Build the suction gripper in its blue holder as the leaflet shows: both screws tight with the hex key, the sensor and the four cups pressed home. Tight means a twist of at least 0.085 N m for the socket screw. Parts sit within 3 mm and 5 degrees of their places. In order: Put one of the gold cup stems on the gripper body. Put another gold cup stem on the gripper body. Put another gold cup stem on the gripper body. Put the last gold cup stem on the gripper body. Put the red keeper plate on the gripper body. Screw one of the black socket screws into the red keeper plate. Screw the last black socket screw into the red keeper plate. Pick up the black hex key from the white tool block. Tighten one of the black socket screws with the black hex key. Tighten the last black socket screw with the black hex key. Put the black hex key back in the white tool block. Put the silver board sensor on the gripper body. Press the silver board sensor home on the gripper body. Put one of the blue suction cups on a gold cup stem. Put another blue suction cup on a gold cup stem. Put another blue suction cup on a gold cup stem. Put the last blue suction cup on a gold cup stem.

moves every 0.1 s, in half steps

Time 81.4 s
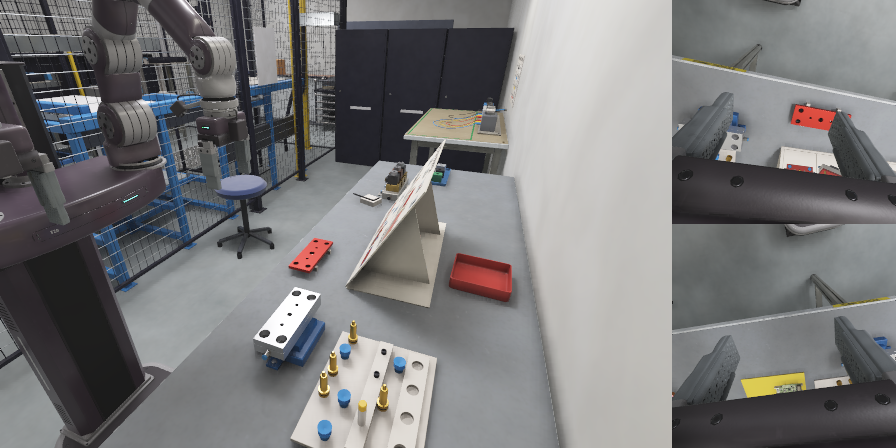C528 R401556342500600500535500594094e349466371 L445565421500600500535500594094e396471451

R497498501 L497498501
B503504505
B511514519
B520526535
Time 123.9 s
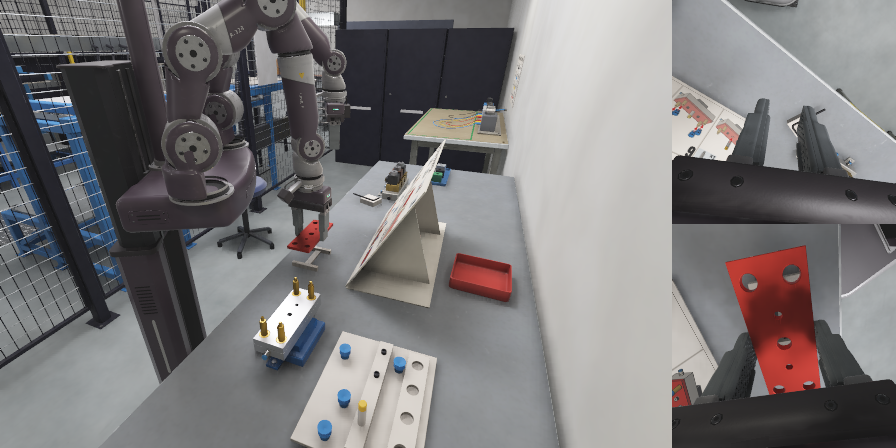C528 R486609438501600500407500537058e467482431 L500571508499600500491500600030e445472510

R496422476
R495444458
R495462436499502502500
R491470414497504501500
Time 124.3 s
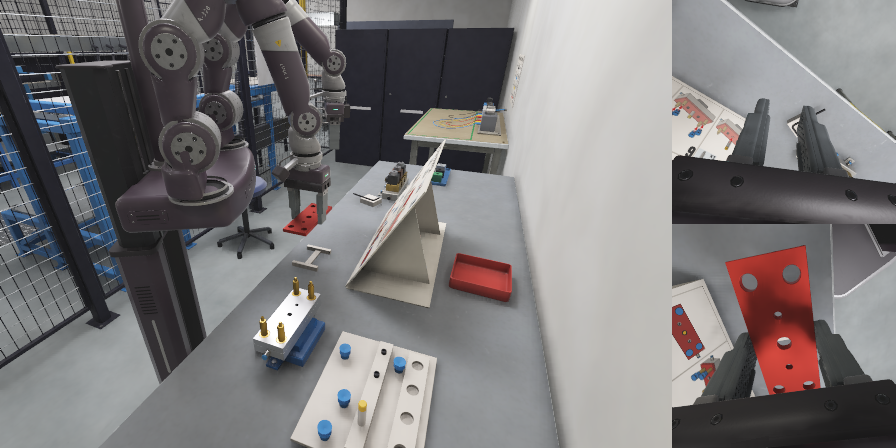C528 R485593429500600501407500538058e455474422 L500571508500600500491500600030e445472510

R488472397498506499500
R483472389
R484478398496502500500
R482490410
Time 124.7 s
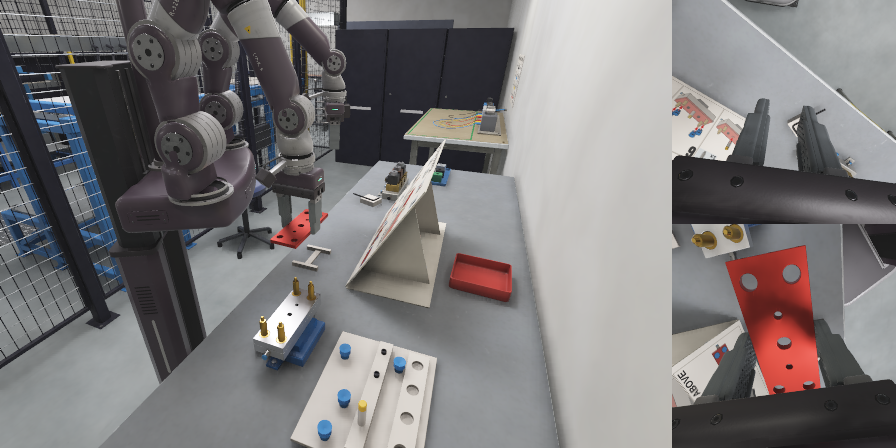C528 R483589410501600502408500540058e448471413 L500571508500600500491500600030e445472510

R477502412
R469510406
R463514399497498501500
R459514397497496501500
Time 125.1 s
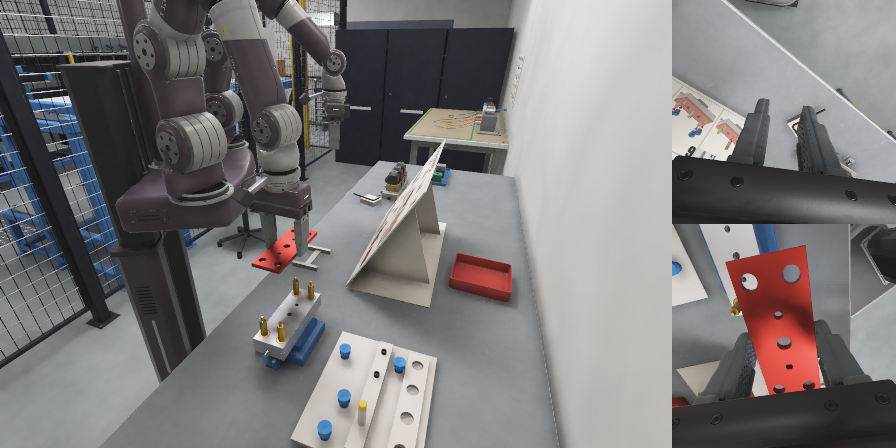C528 R477590388501600501408500540058e448472405 L500571508500600500491500600030e445472510

R462510410
R467508428497498503500
R477514450
R486520469497498501500
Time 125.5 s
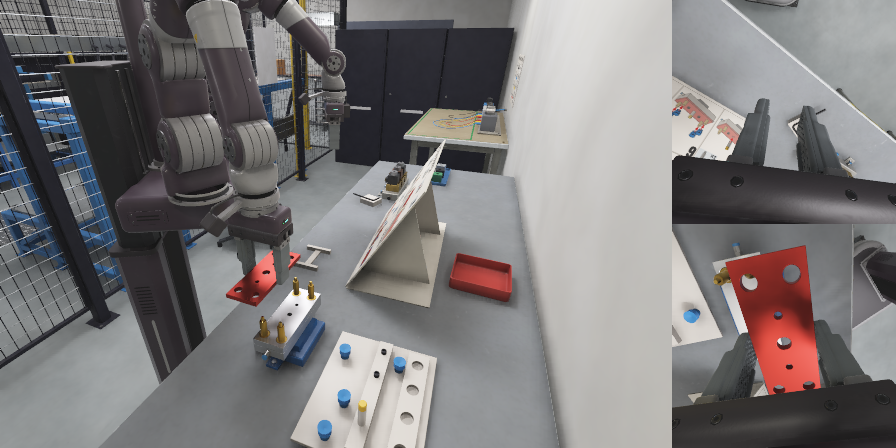C528 R470593372500600501408500538058e449474396 L500571508500600500491500600030e445472510

R493524486
R498522495
R497512501
hold
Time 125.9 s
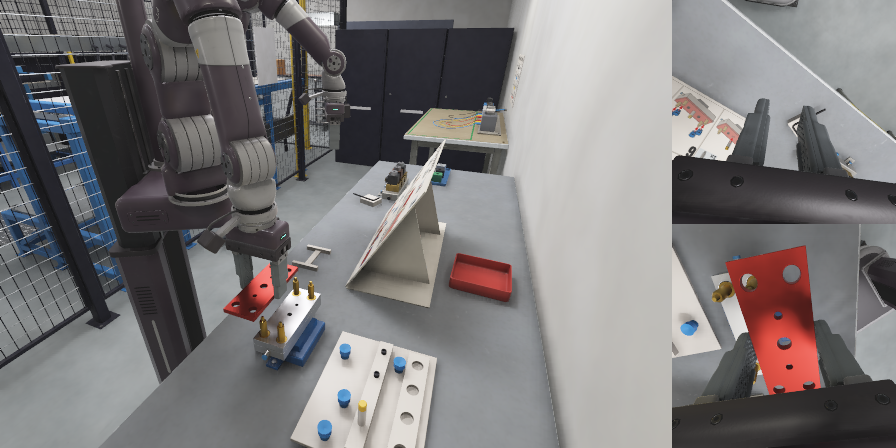C528 R470598370500600500407500537058e451477392 L500571508500600500491500600030e445472510

hold
hold
hold
R514498498
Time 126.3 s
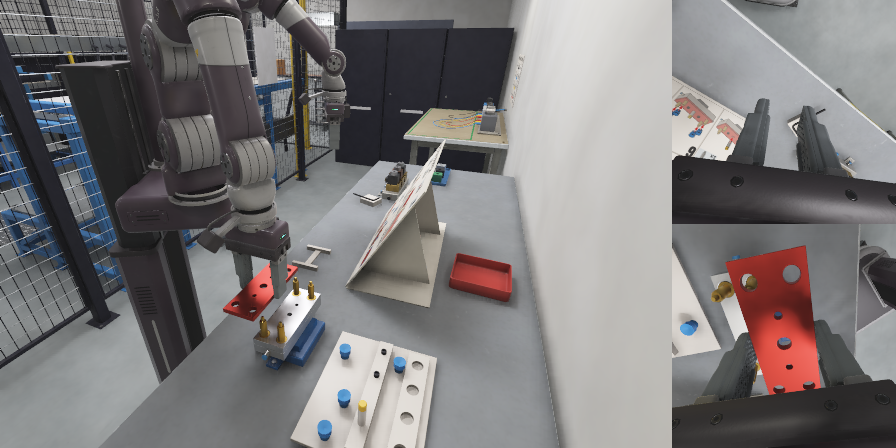C528 R470598370500600500407500538058e451477392 L500571508500600500491500600030e445472510

R533498495
R546500495
R549504494499500497500
R532512497
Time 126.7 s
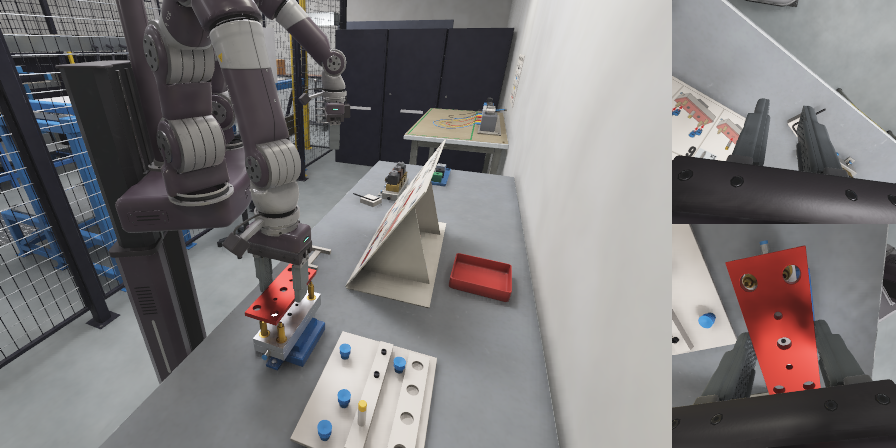C528 R479599368500600500407500537058e456479391 L500571508500600500491500600030e445472510

R513516501
R502510501
hold
hold
hold
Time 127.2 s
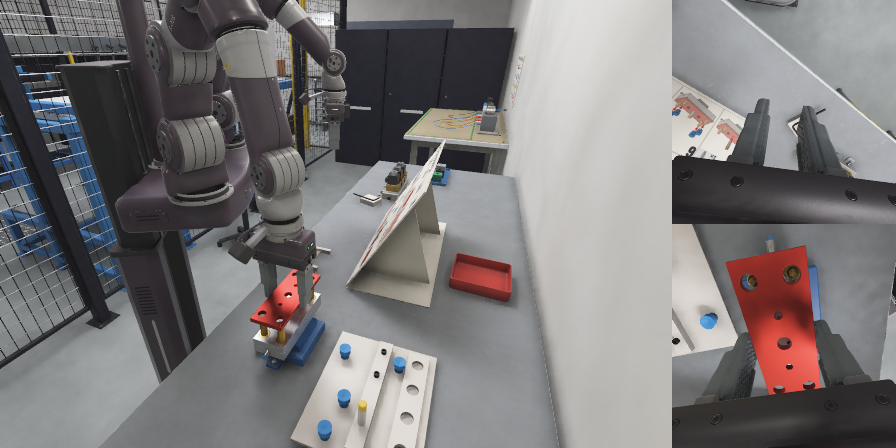C528 R480601368501600500407501538058e459481389 L500571508500600500491500600030e445472510

hold
hold
R498496504
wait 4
R497502501
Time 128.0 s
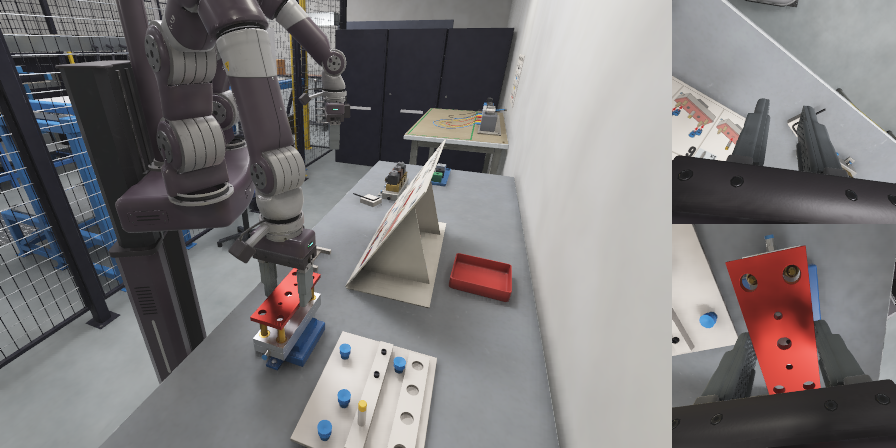C528 R480601369500600500407500537058e459481389 L500571508500600500491500600030e445472510

R499506502
R499508502
R497508501
R498508499
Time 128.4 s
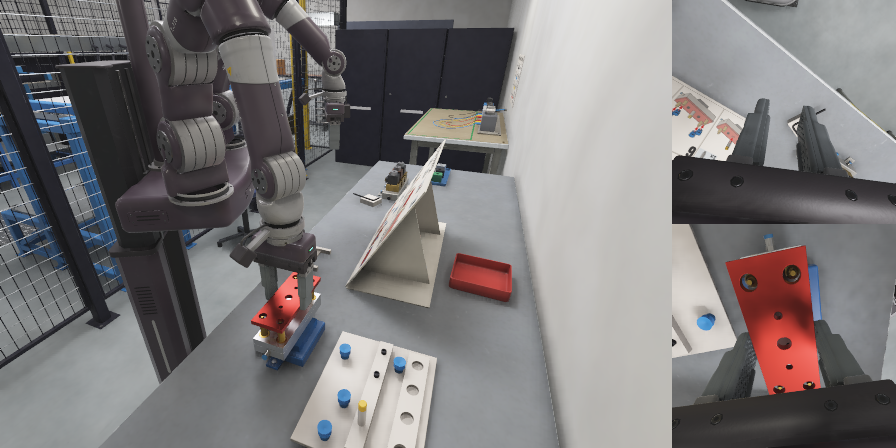C528 R480603369500600500407500537058e460482388 L500571508500600500491500600030e445472510

R500508500
R499508502
R499508502
R497508501
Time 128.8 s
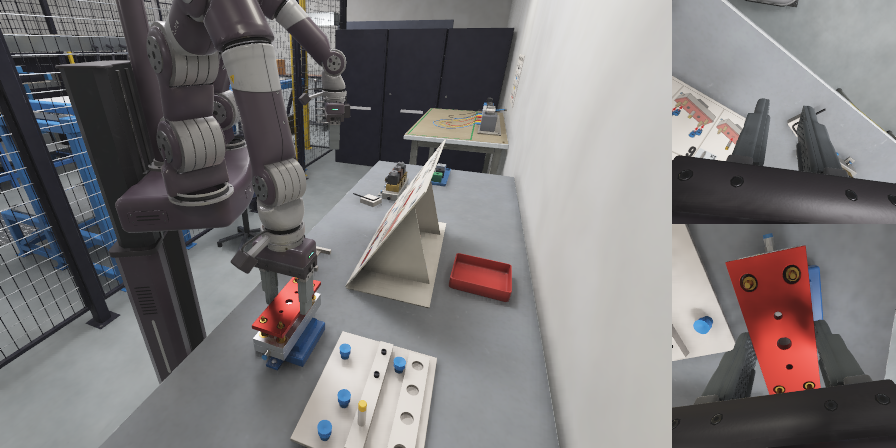C528 R480606369500600500407500537058e461484387 L500571508500600500491500600030e445472510

R497508501
R497508501
R499508502
R499508502
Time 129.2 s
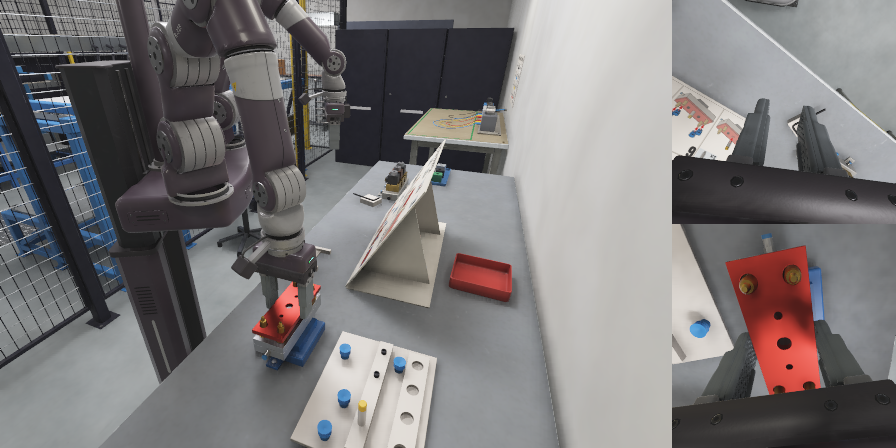C528 R480608369500600500407500538058e463485386 L500571508500600500491500600030e445472510

R497508501
R497508501
R497508501
R499506502
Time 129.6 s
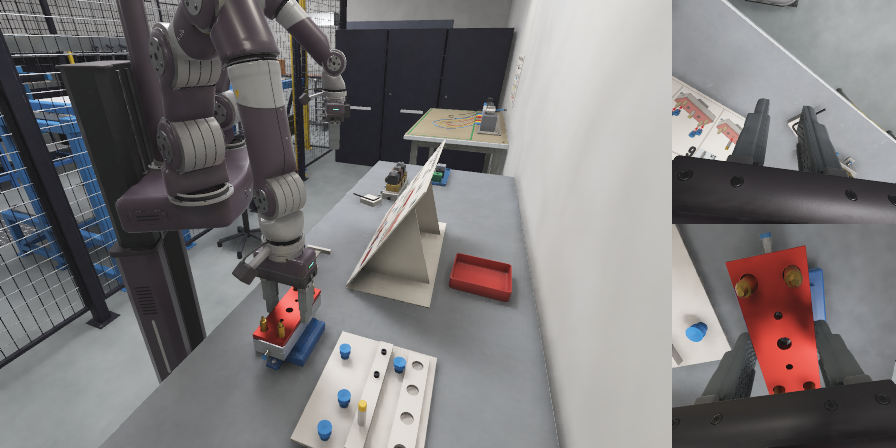C528 R480610369500600500407500538058e464487384 L500571508500600500491500600030e445472510

hold
hold
R497498501
hold
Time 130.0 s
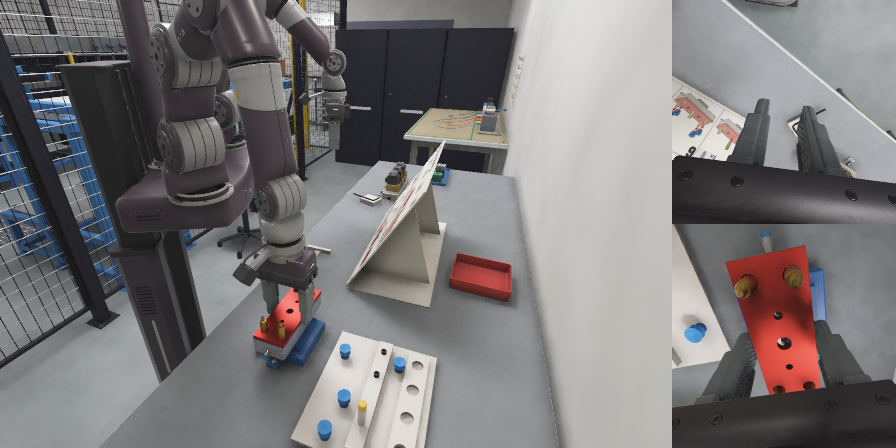C528 R480611369500600500407500537058e464487384 L500571508500600500491500600030e445472510

hold
R497500501500500500514
R499500502500500500512
hold
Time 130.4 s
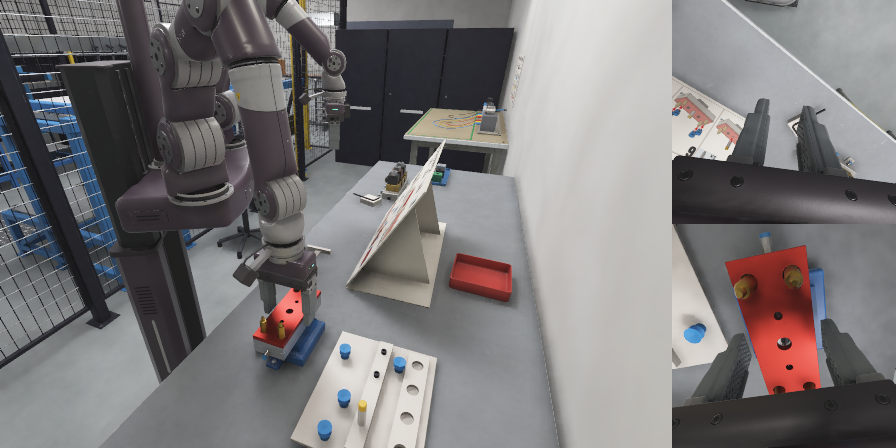C528 R480611369500600500407500538070e464488384 L500571508500600500491500600030e445472510

hold
R497490501
R497476501
R497456501
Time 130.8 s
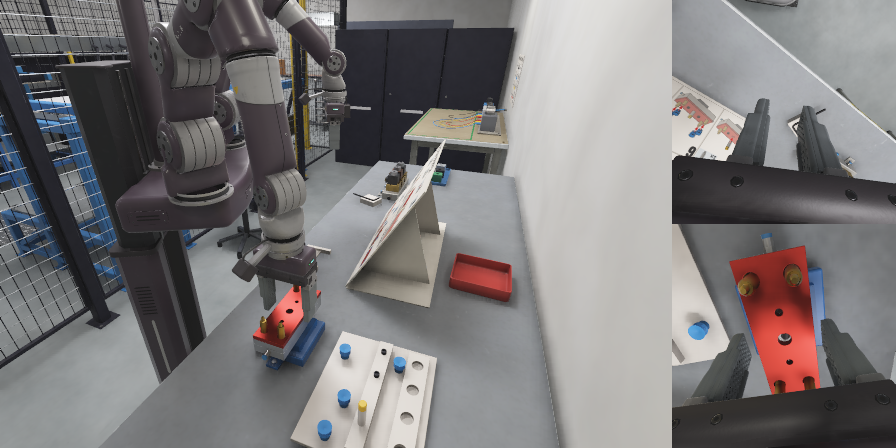C528 R480608368500600500407500538070e463486385 L500571508500600500491500600030e445472510

R497434501
R501432498500500500460
R508448493500500500460
R519466482500498500468
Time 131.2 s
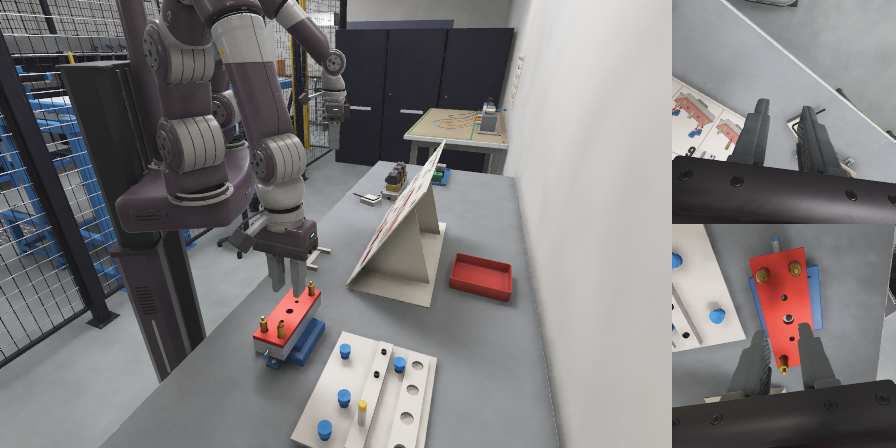C528 R482595367501600499407501537023e456478391 L499571508500600500491500600030e445472510

R538478467502494501500
R562488452502488501500
R587496437500480500500
R599510434498472499500
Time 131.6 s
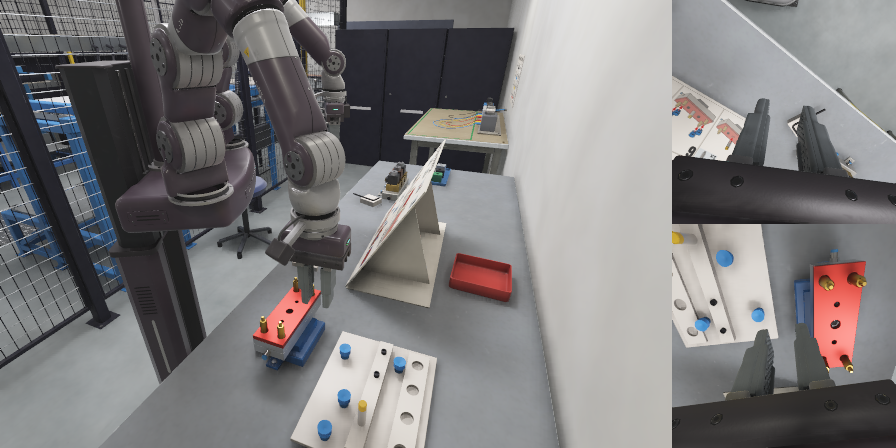C528 R497594356500600500404500526024e462482387 L500571508500600500491500600030e445472510

R602528437498468499500
R592542450498470499500
R571548465499476497500
R549542479499482497500
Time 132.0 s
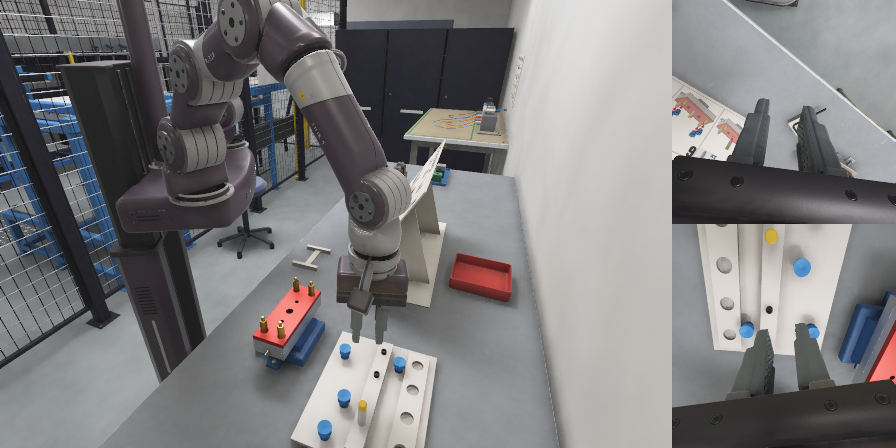C528 R515603346499600501400499506024e476495378 L500571508500600500491500600030e445472510

R529530489499490497500
R514516498499496497500
R504506502
hold
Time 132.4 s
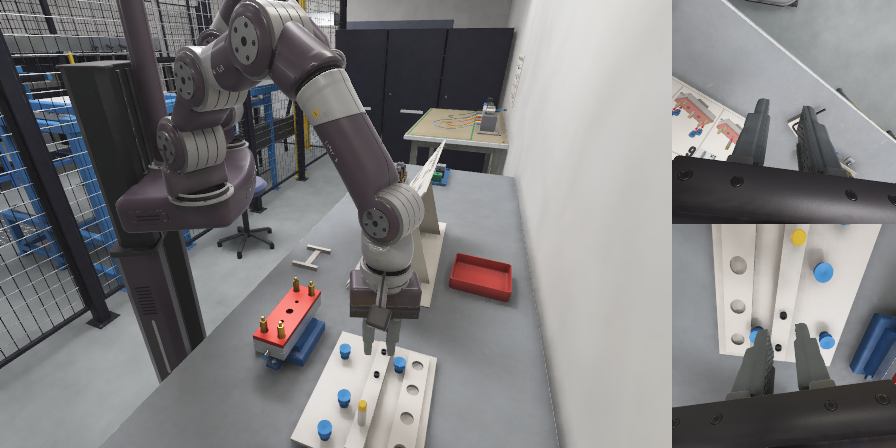C528 R518606345500600500400500503024e480500376 L500571508500600500491500600030e445472510

R497498501498500499500
hold
hold
R499508502500496500500
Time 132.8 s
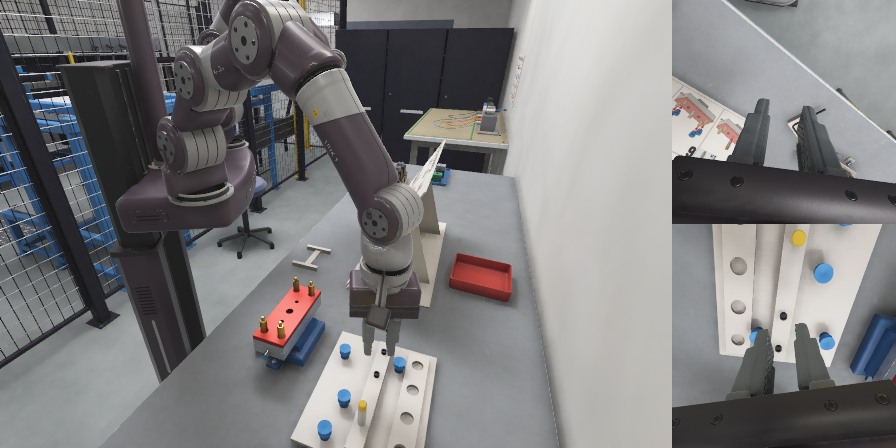C528 R518606345500600500400500503024e480500376 L500571508500600500491500600030e445472510

R499518502500490500500
R499532502500484500500
R498544504500480500500
R498548504500482500500
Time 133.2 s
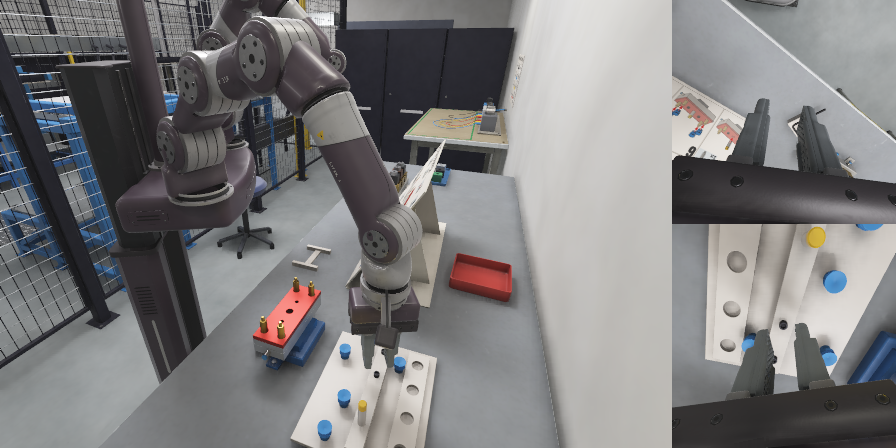C528 R518615345499600500400499490024e482505375 L500571508500600500491500600030e445472510

R499542502499486497500
R497530501499492497500
R497520501
R497508501
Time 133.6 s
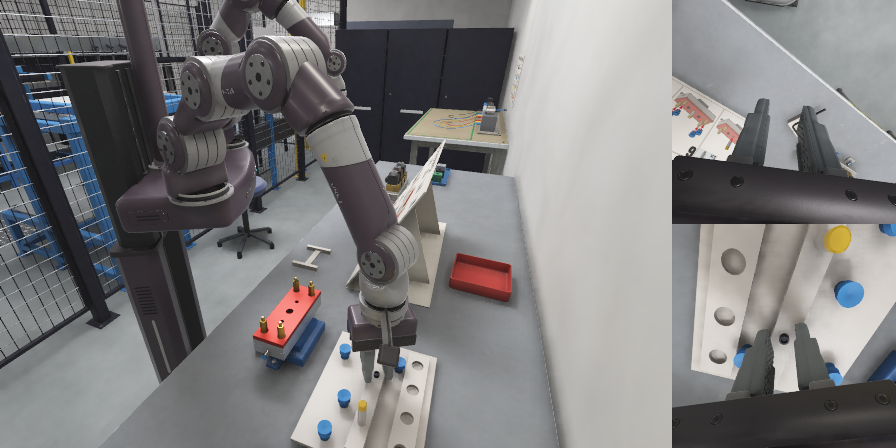C528 R518621345500600500401500485024e484510373 L500571508500600500491500600030e445472510

hold
hold
R497498501500500500476
hold
hold
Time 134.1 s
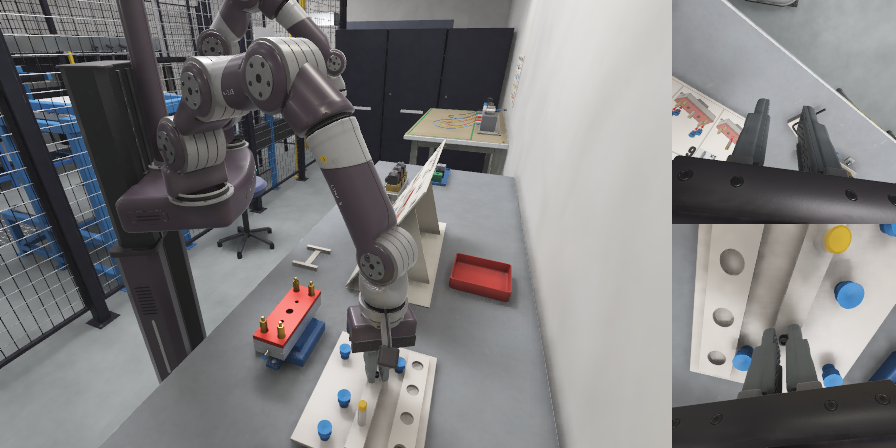C528 R518622345500600500401500485009e484511373 L500571508500600500491500600030e445472510

hold
hold
hold
R499482502
R499464502
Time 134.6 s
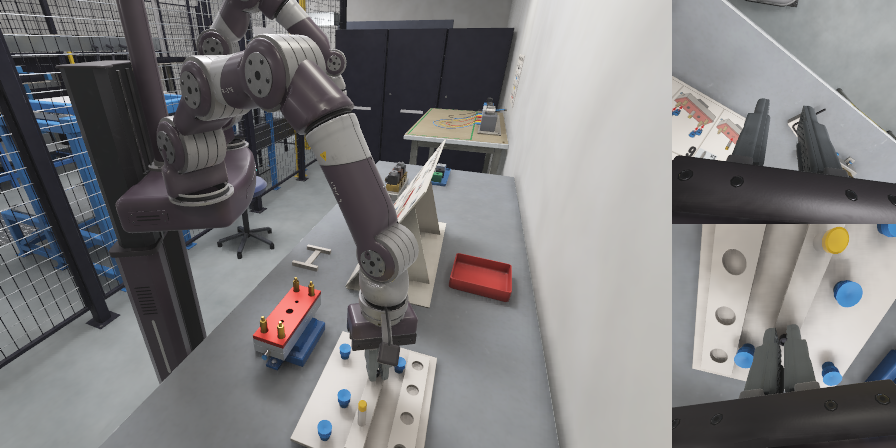C528 R518619345500600500401500485009e483510373 L500571508500600500491500600030e445472510

R498436504
R496414505
R493410506
R490422508
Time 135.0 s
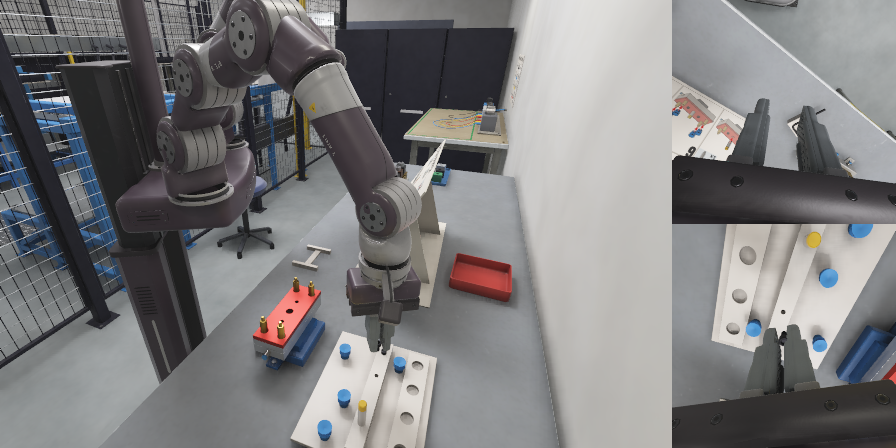C528 R518603345501600500401501485009e479499377 L500571508500600500491500600030e445472510

R478446519
R466462531500498500500
R442466550500496500500
R420462569
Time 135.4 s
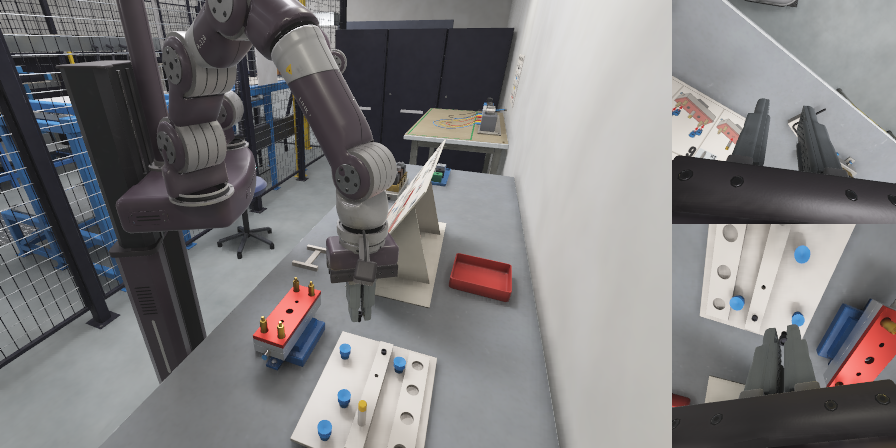C528 R508595353501600499401501484009e472489383 L500571508499600500491500600030e445472510

R404466579501494503500
R400476582501494503500
R413488574502494501500
R429498562
